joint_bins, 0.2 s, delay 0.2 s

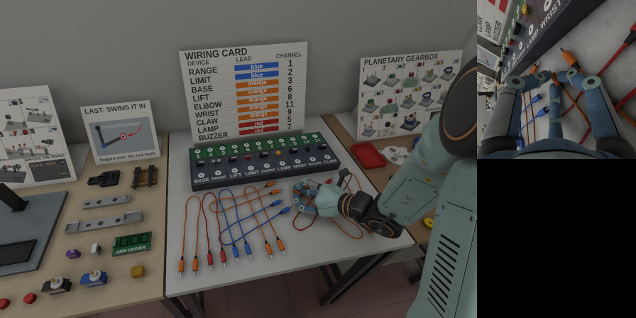R joints 30 24 135 112 57 15, 440 -71 14, 72 41 -55, -48 -28 -83, 13, tips 0 -19 147, 12 2 145, -11 3 144. Torso joints 146. Base. Camera 63 195 598, 68 -13 -72, -19 -98 0

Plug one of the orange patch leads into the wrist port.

128 128 128 128 128 128 0 128 128 128 128 128 128 128 128 128 128 128 128 128
